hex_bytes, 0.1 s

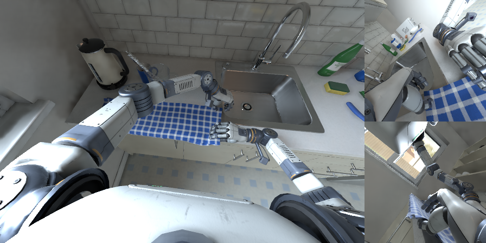R 144 526 200, -78 62 10, -62 -78 7, 24, tips 15 25 124, 21 64 126, 4 64 125, -13 64 122, -28 72 110. L 200 517 354, 9 100 0, -100 9 2, 32, tips 15 -23 124, 21 -71 125, 4 -70 125, -13 -71 122, -27 -73 109. Head 7 61. Camera 1466, 0 88 48, 100 0 0

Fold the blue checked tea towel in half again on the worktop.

800800800800800800D6B80080E8008007ED8008007EC8008007EC8007FF7D6800800800800800800800AA3800800800800800800800800800800800800800800800800800
